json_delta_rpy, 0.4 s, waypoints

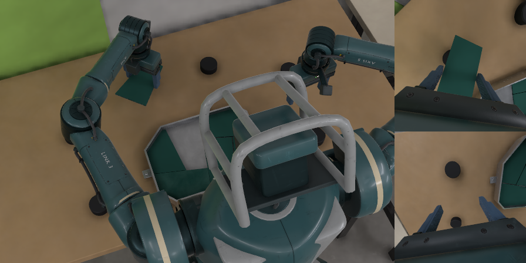R 362 -273 133, 0 1 -100, -12 99 1, 86. L 589 118 83, 0 0 -100, -70 -71 0, 78. Base. Camera -300 235 1329, 47 -14 -87, -32 -95 -2

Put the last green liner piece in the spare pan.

{"right": {"position": {"x": -0.2, "y": 0.0, "z": 0.1}}, "left": {"position": {"x": -68.7, "y": -19.8, "z": 1.3}, "rotation": {"roll": -0.1, "pitch": 0.3, "yaw": -42.8}, "grip": 0.67}, "base": {"forward": -0.1, "left": 0.0, "turn_left": 0.0}}
